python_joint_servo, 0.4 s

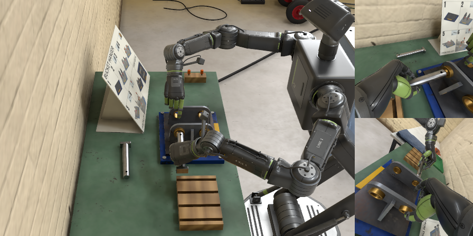R joints 90 15 -83 59 115 -71 -50, 559 17 963, -1 1 -100, -2 100 1, 41, tips 15 8 124, 15 85 126, 6 43 74, -10 40 66, -21 40 59. L joints 66 61 -62 94 89 -53 40, 555 241 934, -8 -58 -81, -100 0 10, 9, tips 15 -29 125, 15 -62 125, 7 -45 63, -10 -43 56, -22 -41 51. Torso joints 366. Base. Camera 646 1501 2072, -4 -79 -61, -100 3 3
right.servo_j([1.576, 0.258, -1.448, 1.037, 2.005, -1.237, -0.869])
right.gripper.move(0.041)
right.move_thumb(0.015, 0.008, 0.124)
right.move_index(0.015, 0.085, 0.126)
right.move_middle(0.006, 0.043, 0.074)
right.move_ring(-0.010, 0.040, 0.066)
right.move_little(-0.021, 0.040, 0.059)
left.servo_j([1.151, 1.067, -1.086, 1.637, 1.552, -0.923, 0.699])
left.gripper.move(0.009)
left.move_thumb(0.015, -0.029, 0.125)
left.move_index(0.015, -0.062, 0.125)
left.move_middle(0.007, -0.045, 0.063)
left.move_ring(-0.010, -0.043, 0.056)
left.move_little(-0.022, -0.041, 0.051)
torso.move(0.366)
base.move(0.000, 0.000, 0.000)

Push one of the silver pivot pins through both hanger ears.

right.servo_j([1.575, 0.260, -1.448, 1.040, 2.005, -1.236, -0.868])
right.move_middle(0.006, 0.044, 0.074)
right.move_little(-0.022, 0.040, 0.059)
left.servo_j([1.160, 1.051, -1.089, 1.650, 1.532, -0.930, 0.736])
left.gripper.move(0.000)
left.move_thumb(0.019, -0.055, 0.115)
left.move_index(0.020, -0.038, 0.115)
left.move_little(-0.021, -0.041, 0.051)
